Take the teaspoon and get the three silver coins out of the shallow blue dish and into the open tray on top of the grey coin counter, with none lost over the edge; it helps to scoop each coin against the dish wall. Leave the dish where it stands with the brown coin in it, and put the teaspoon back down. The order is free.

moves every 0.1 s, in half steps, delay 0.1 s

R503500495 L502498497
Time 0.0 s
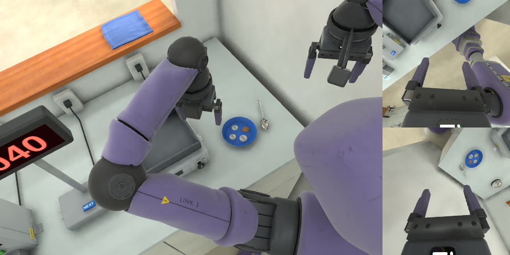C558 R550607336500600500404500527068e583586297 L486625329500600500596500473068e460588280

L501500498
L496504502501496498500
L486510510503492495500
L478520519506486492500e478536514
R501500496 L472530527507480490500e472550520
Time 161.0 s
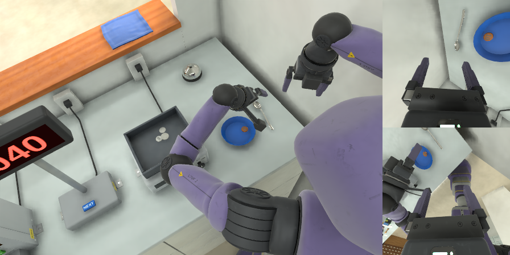C558 R547637352493599508597509478068e587600306 L523672373549576543422560483068e467650309

L492482483
hold
hold
hold
hold
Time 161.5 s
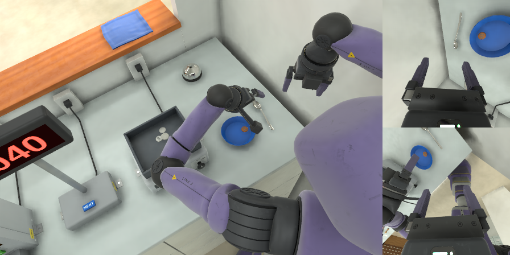C558 R547637352493599508597509478068e587600306 L520668369549576542422560483068e463647307

hold
hold
hold
hold
hold
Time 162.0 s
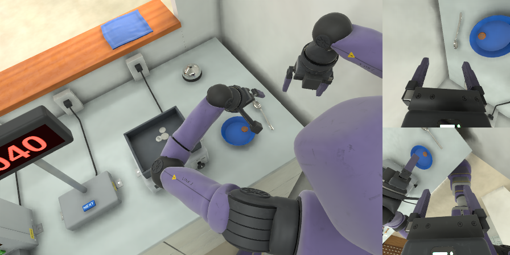C558 R547637352493599508597509478068e587600306 L520668369549576542422560483068e463647307

hold
hold
hold
hold
hold
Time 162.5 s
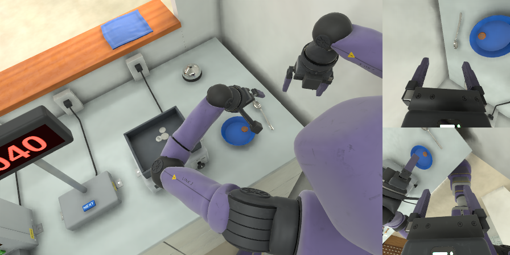C558 R547637352493599508597509478068e587600306 L520668369549576542422560483068e463647307

done
